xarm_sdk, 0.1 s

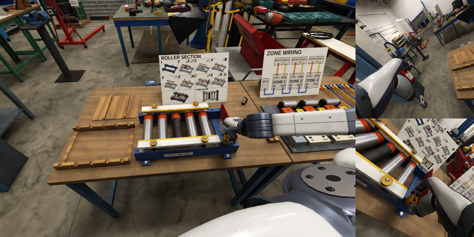R 374 -400 126, 0 0 -100, 94 -34 0, 21, tips 15 28 124, 23 65 125, 6 64 125, -10 43 56, -22 42 50. L 441 395 484, 42 0 -91, -91 0 -42, 96, tips 15 12 123, 21 -106 124, 4 -106 125, -13 -107 122, -28 -104 102. Base. Camera 121 -37 653, 61 -31 -72, -45 -89 0
right.set_servo_cartesian([373.9, -400.5, 125.7, 179.8, -0.1, 70.1])
right.set_gripper_position(187)
right.move_thumb(15.2, 28.1, 124.1)
right.move_index(23.3, 64.6, 124.7)
right.move_middle(5.8, 63.9, 125.1)
right.move_ring(-10.3, 43.0, 55.5)
right.move_little(-21.9, 41.8, 50.5)
left.set_servo_cartesian([440.9, 395.3, 484.5, -155.0, 0.0, -90.1])
left.set_gripper_position(850)
left.move_thumb(15.0, 12.0, 123.1)
left.move_index(21.1, -105.7, 124.2)
left.move_middle(4.0, -106.2, 125.3)
left.move_ring(-12.6, -106.9, 121.5)
left.move_little(-28.2, -104.4, 102.2)
base.move(0.0, 0.0, 0.0)

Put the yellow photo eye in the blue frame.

right.set_servo_cartesian([373.9, -400.4, 124.7, 179.8, -0.1, 70.1])
right.set_gripper_position(58)
right.move_thumb(16.2, 41.9, 120.4)
right.move_index(22.6, 58.9, 123.0)
right.move_middle(5.6, 56.1, 122.1)
right.move_ring(-10.1, 42.5, 55.7)
right.move_little(-21.2, 41.0, 50.9)
left.set_servo_cartesian([440.9, 395.4, 484.5, -155.0, 0.0, -90.1])
